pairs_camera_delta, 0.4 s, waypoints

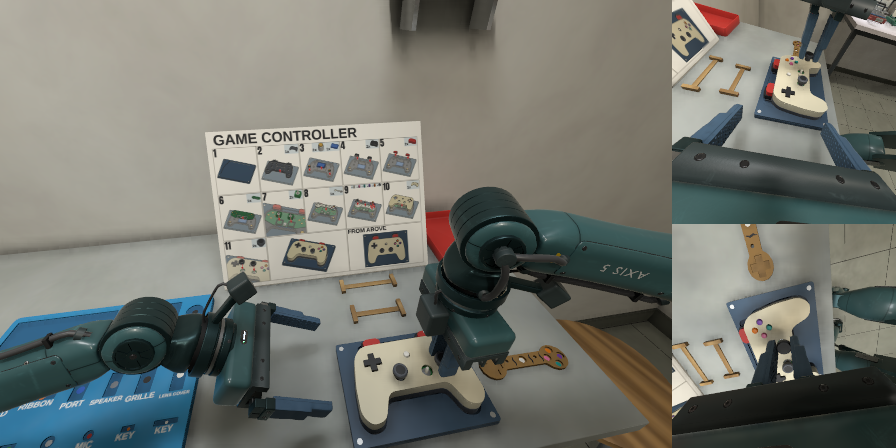R 140 175 391, 0 82 58, 17 57 -80, 19. L -29 185 403, 85 33 41, 16 57 -80, 110. Base. Head 0 36. Camera 447, 0 -81 -58

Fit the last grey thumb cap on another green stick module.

R: position x=-16 y=+9 z=+8 rotation rx=+0.2 ry=-0.3 rz=+0.1 grip=-8 | L: position x=+0 y=+1 z=+0 | base forward=+0 left=+0 turn_left=+0.0
